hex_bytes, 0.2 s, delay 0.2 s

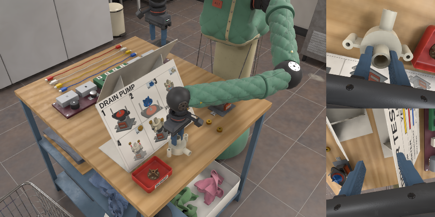R -23 617 1168, 0 100 0, -71 0 71, 55. L 53 867 811, 0 100 0, -66 0 -75, 27. Base. Camera 948, 0 65 76, 100 0 0

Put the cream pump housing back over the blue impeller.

7FA7FD7FC8008008008077EC5F16C77F780481DFF1800800800
